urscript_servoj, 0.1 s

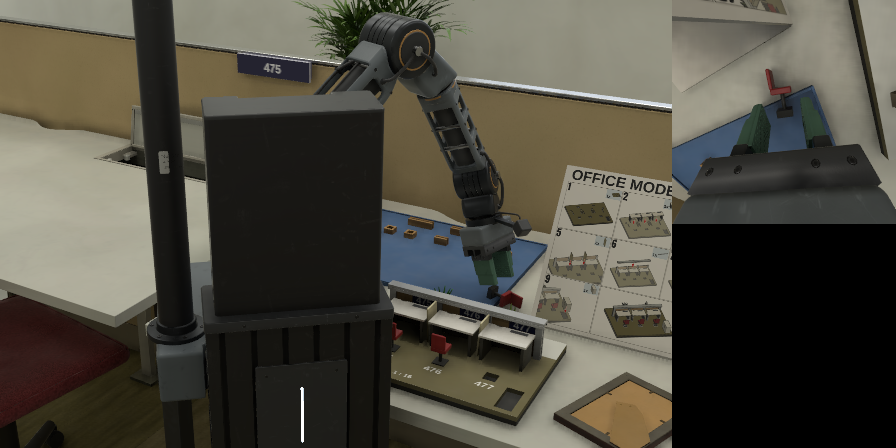R joints 64 43 107 -38 33 -66, 196 -430 58, -28 -18 -94, -56 83 1, 40. Torso joints 489. Base. Camera -1267 136 812, 91 -16 -39, -17 -99 0
servoj([1.1246, 0.7459, 1.8726, -0.6549, 0.5767, -1.1561])
rq_move(147)
set_torso([0.489])
set_base([0.000, 0.000, 0.0000])

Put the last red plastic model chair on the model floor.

servoj([1.1236, 0.7634, 1.8578, -0.6469, 0.5822, -1.1738])
set_base([0.000, 0.000, 0.0001])
